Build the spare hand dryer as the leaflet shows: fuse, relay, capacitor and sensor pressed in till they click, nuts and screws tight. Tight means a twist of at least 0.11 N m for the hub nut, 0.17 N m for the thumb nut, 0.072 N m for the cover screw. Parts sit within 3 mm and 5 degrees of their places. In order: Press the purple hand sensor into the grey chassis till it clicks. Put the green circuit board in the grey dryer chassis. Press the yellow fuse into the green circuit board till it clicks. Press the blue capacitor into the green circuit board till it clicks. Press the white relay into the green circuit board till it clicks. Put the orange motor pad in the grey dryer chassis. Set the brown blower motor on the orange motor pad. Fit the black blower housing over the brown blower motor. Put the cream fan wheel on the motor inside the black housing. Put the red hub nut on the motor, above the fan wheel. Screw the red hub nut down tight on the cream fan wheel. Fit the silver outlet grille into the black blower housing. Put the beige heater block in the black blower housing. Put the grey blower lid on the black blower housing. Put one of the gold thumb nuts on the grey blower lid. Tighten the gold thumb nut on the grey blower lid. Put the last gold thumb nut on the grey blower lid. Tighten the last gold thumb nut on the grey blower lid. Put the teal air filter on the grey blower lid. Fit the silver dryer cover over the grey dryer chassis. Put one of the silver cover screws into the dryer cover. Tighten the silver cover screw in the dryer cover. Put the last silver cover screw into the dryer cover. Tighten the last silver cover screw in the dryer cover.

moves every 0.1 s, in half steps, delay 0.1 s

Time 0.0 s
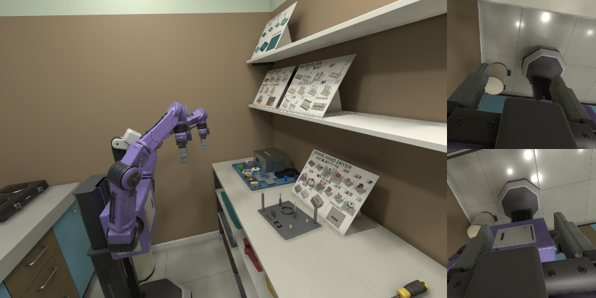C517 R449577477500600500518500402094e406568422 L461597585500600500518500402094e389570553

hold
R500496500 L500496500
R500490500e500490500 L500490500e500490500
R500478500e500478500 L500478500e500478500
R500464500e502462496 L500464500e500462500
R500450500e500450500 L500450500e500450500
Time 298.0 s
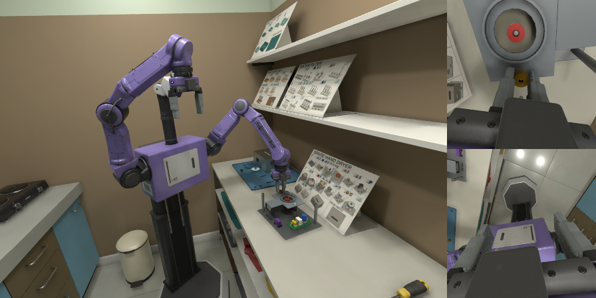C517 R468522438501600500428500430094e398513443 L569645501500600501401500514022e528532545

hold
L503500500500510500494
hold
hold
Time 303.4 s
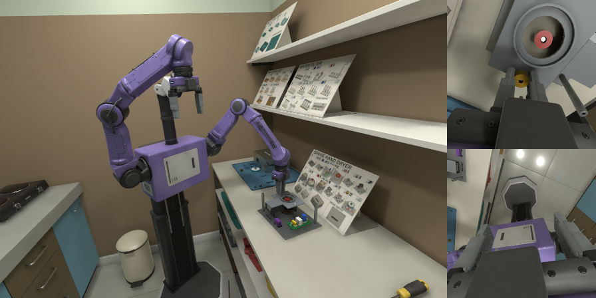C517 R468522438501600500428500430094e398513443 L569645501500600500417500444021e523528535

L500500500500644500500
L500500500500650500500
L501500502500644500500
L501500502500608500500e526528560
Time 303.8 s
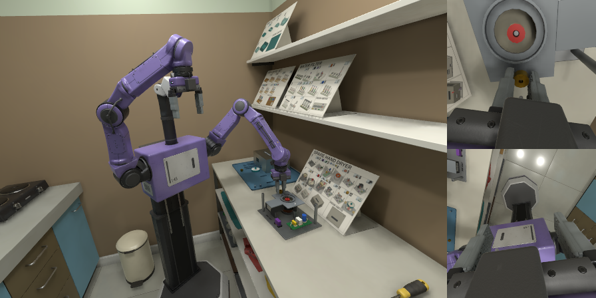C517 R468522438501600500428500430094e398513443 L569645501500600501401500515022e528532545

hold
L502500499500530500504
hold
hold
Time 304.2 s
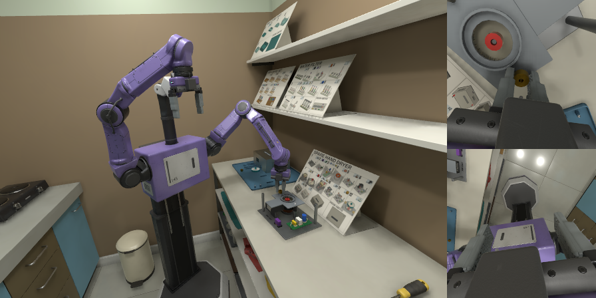C517 R468522438501600500428500430094e398513443 L569645501500600501413500550023e530534550

hold
hold
hold
L502500499498528501500
L502500499498552501500
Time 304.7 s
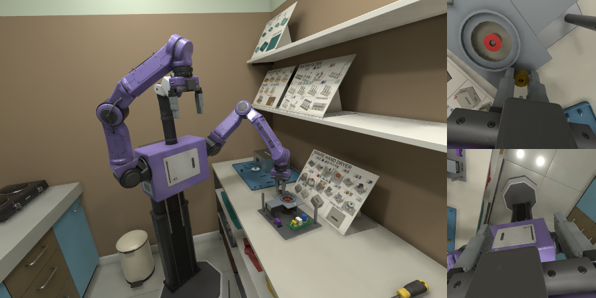C517 R468522438501600500428500430094e398513443 L569645501500600501414500551023e530535550

L502500499500554500500
L502500499499536498500
hold
hold
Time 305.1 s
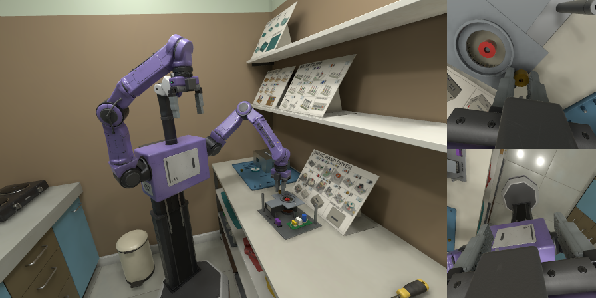C517 R468522438501600500428500430094e398513443 L569645501500600500429500570023e532537554

hold
hold
L502500499500500500515
L502500499500500500513
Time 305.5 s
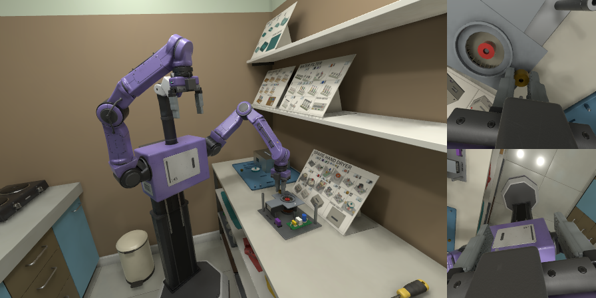C517 R468522438501600500428500430094e398513443 L569645501500600500430500571034e532537554

hold
hold
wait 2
L498478504500496500500
L497458510500492500500
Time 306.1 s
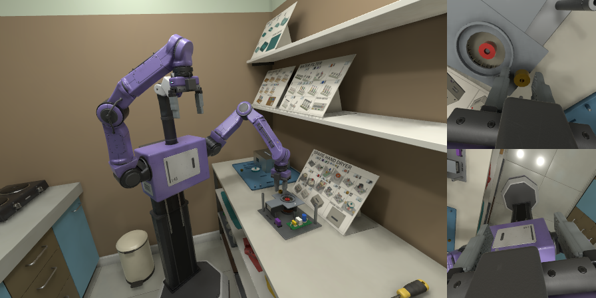C517 R468522438501600500428500430094e398513443 L569644501500600500429500571035e532536554

L490450527500480500500
L480456551500464500500
L470476585500442500500
L462494611501424502500e427442515
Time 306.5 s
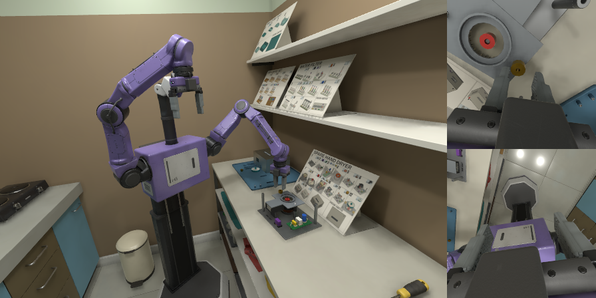C517 R468522438500600500428500430094e398513443 L567638507500600500419500559035e525531559

L456508630501412502500e412428470
L453512640501404502500e409426435
L454512644502400499500e417438426
L457510645502398499500e434456439
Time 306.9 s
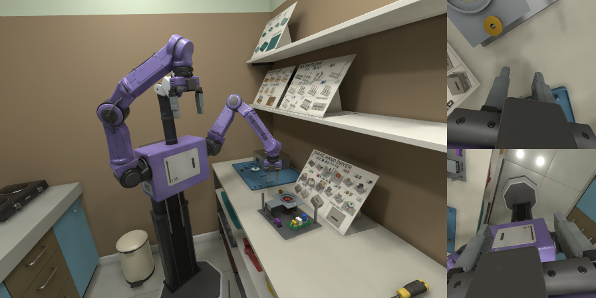C517 R468522438500600500428500430094e398513443 L561639524499600500402499522035e512521553

L455512646502400499500e452472458
L455514646502400499500e468482476
L455514646502400499500e480490490
L452514646502400499500e494496495
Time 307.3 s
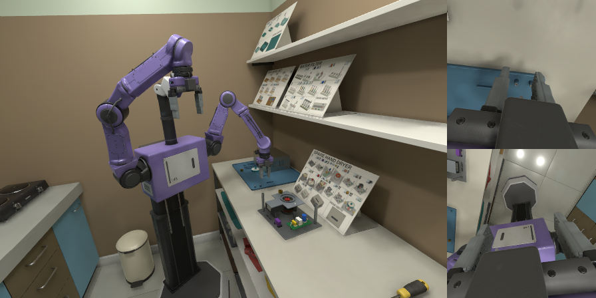C517 R468522438501600500428500430094e398513443 L554641547500600499405500469035e506517549

L451514644501400502500e507502493
L451516644501402502500e522510489
L452516646501402502500e536518489
L452516646503402500500e548524495
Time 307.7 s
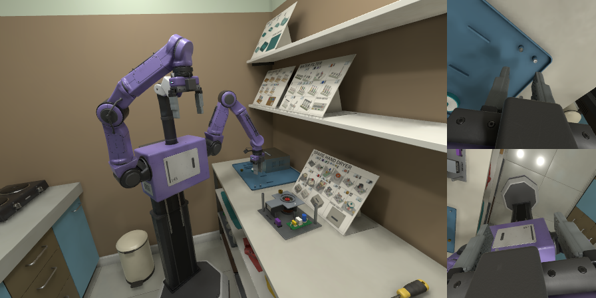C517 R468522438501600500428500430094e398513443 L546643569500600499434499425035e507518549

L453516647503402500500e559532499
L452516646503400500500e570542508
L451516647501400502500e579554514
L452514646503400500500e578558530
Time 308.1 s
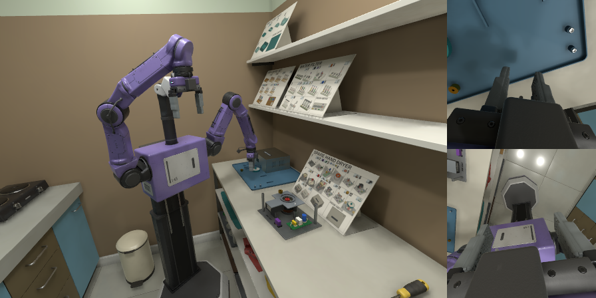C517 R468522438501600500428500430094e398513443 L539646591500600499481499402035e517523550

L453514647503402500500e566560551
L454514644503404500500e550556570
L453514640502406499500e541558577
L455514629500412500500e540564570
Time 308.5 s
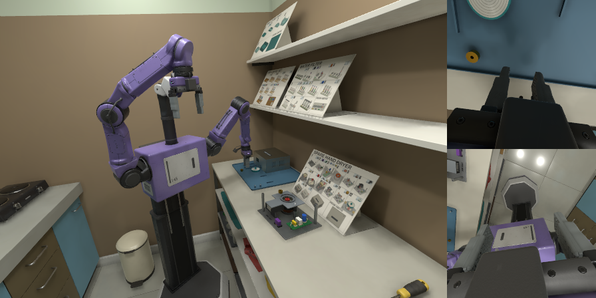C517 R468522438500600500428500430094e398513443 L532648613500600500533500406035e526532559

L463510603500428500500e535558556
L473508576501448502500
L486504545503470500500
hold
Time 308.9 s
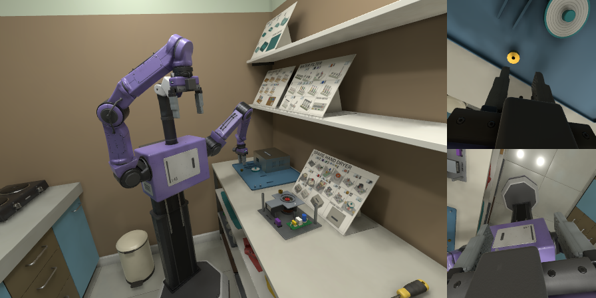C517 R468522438501600500428500430094e398513443 L527650629500600499566500425035e531540566

L496500508
hold
hold
hold
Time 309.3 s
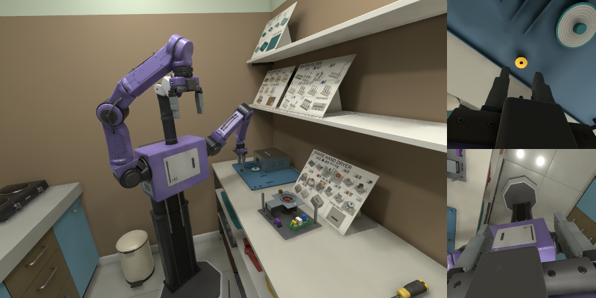C517 R468522438501600500428500430094e398513443 L526650631500600500569500427035e531540567

L500522500
L500546500
L500566497
L502574499
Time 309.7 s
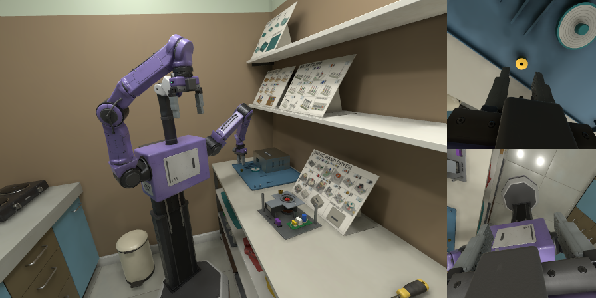C517 R468522438501600500428500430094e398513443 L526654631500600500569500427035e531542570

L502566499e514540527
L500554500e517540517
L499534498e516532505
hold
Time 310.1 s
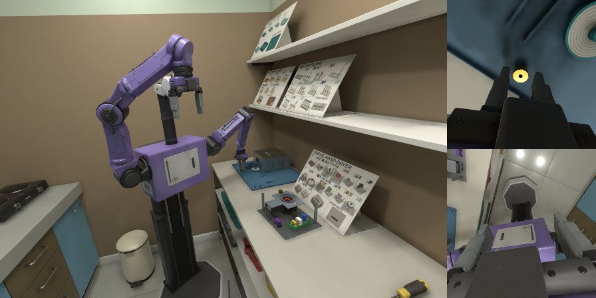C517 R468522438501600500428500430094e398513443 L526664631500600500569500427035e533548573

L500506500
L498502501500500500494
hold
L500500500500500500494
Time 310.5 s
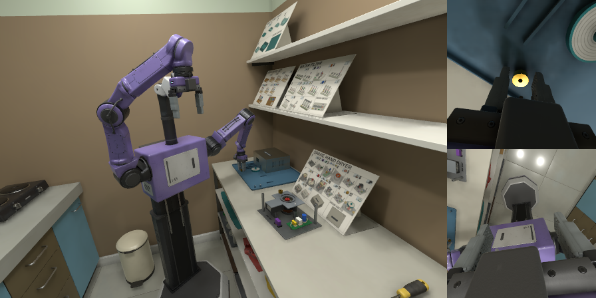C517 R468522438501600500428500430094e398513443 L526665631500600500568500427029e534549573

L500500500500500500494
L500500500500500500494
L500500500500500500494
hold
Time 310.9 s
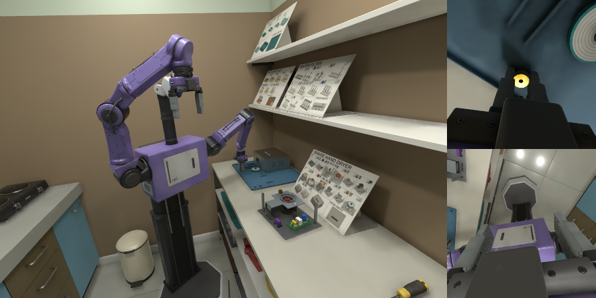C517 R468522438501600500428500430094e398513443 L526665631500600500568500427022e534549573

L500500500500500500494
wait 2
L500484500
L500470500
L499462498
L499464498
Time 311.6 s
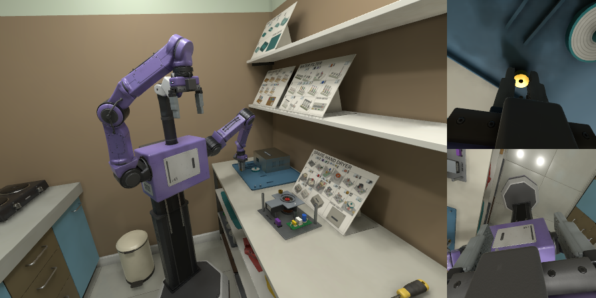C517 R468522438500600500428500430094e398513443 L526663631500600500568500427021e534548572

L499476498
hold
hold
hold
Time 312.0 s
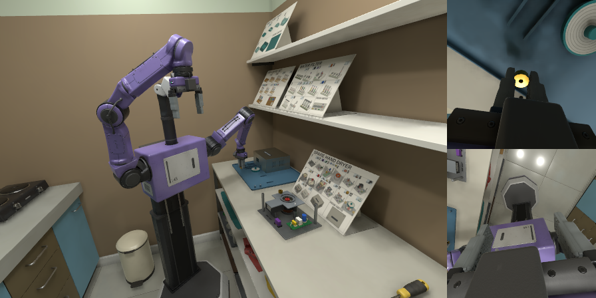C517 R468522438501600500428500430094e398513443 L526659630500600500568500427021e533546570

L516496481500498500500
L533490457500496500500
L555484426500494500500
L572480401500492500500
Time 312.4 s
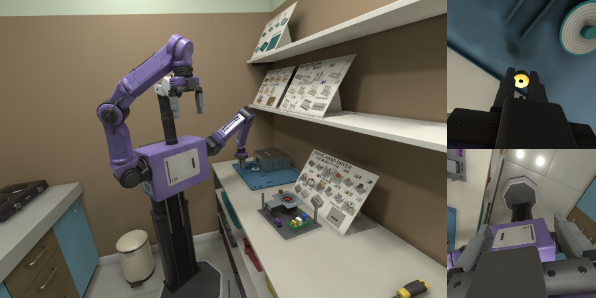C517 R468522438501600500428500430094e398513443 L529659627500600500569500428021e534544566

L580478385500492500500
L581478377500490500500e501472396
L579478374497490500500e498476391
L578478372497490500500
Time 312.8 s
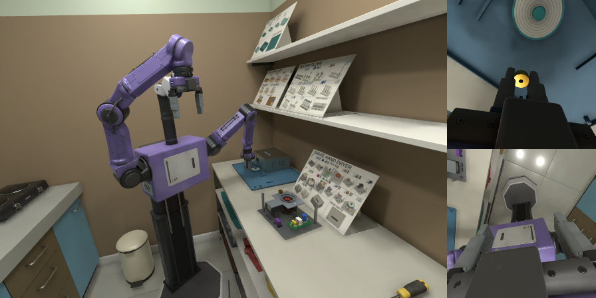C517 R468522438500600500428500430094e398513443 L542655608500600501573501432021e534539550

L576478369497490500500
L573478369500490500500
L569478366500490500500
L565478364500492500500e468492395
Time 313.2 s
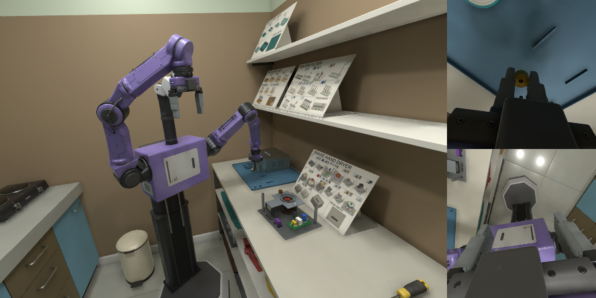C517 R468522438500600500428500430094e398513443 L553652591500600501576500435021e531536534

L563476361497492500500e465496400
L560476361497492500500
L557476360497490500500
L554476360500490500500
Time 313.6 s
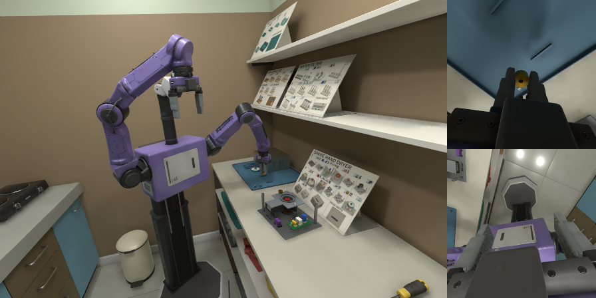C517 R468522438500600500428500430094e398513443 L562648570500600501579500439021e525536518

L549476359500490500500e451508419
L547476357500490500500e451510422
L542476356499490498500e451512429
L538476354499490498500e453512438
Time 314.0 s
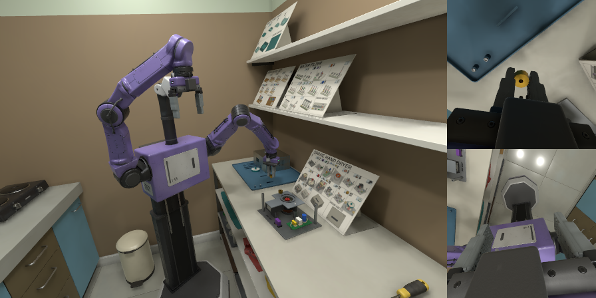C517 R468522438501600500428500430094e398513443 L571644545500600501583501444021e518537506

L535476354497490500500e455514444
L532476353498490501500
L528478351498490501500
L526480351500490500500e468504473
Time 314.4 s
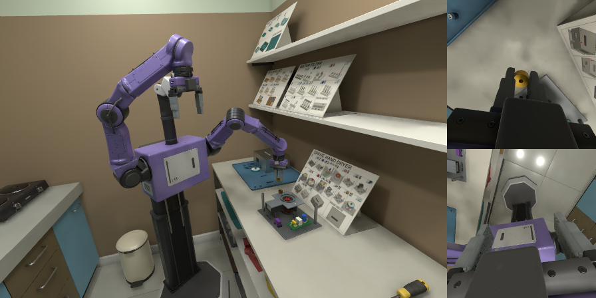C517 R468522438501600500428500430094e398513443 L576641526500600501585501448021e511540497

L520482350499490498500e479494491
L517482349499490498500e488490501
L514486349499492498500e494496499
L511490351499492498500e503504498
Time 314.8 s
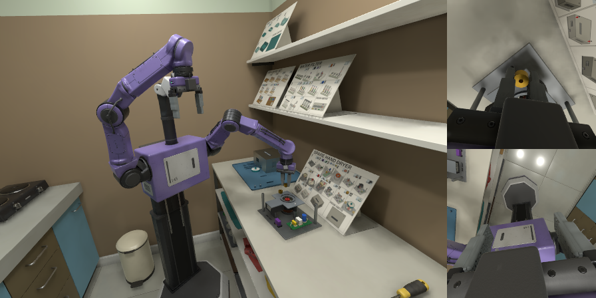C517 R468522438501600500428500430094e398513443 L579639503500600501588501453021e508539496

L509496355498492501500e506514491
L504500366498492501500e513518493
L502504390498492501500e511518492
L500504418499494498500e509516491
